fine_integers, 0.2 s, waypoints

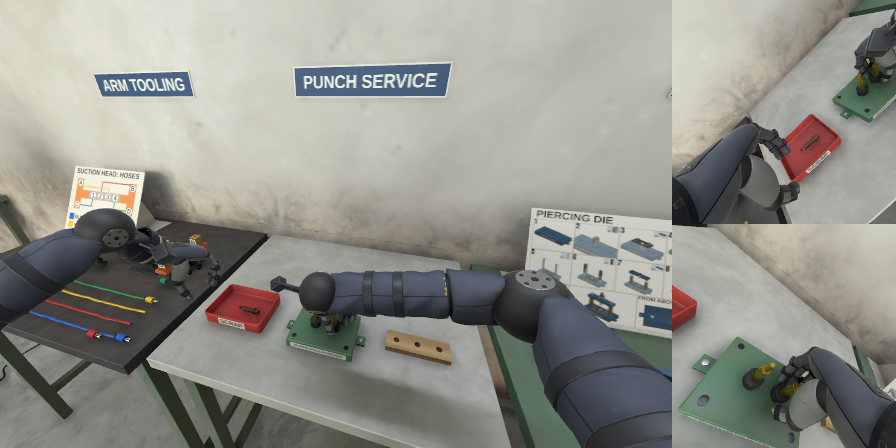R 574 37 46, -1 -1 -100, 95 -30 -1, 29, tips 12 24 124, 22 69 126, 3 68 125, -13 64 122, -28 66 109. L 556 342 164, 0 0 -100, -93 38 0, 40, tips 15 -19 124, 24 -74 125, 6 -75 126, -10 -40 66, -21 -39 60. Base. Camera 141 6 549, 89 5 -46, 6 -100 0
57392,3715,4568,25323,18587,-154,2909,1206,2427,12439,2173,6851,12590,345,6821,12526,-1251,6398,12167,-2762,6633,10933,55552,34161,16390,17549,-26057,-37,3986,1520,-1947,12396,2384,-7411,12507,645,-7455,12552,-982,-4000,6610,-2109,-3942,5958,0,0,0

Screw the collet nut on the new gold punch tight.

57309,3732,4651,21348,23118,-80,2853,1375,2446,12441,2089,6902,12592,346,6784,12520,-1250,6910,12168,-2759,7055,10930,55563,34135,16401,17556,-26061,-55,3958,1530,-1953,12398,2353,-7365,12495,642,-7449,12556,-994,-4076,6544,-2066,-3904,5915,4,2,0
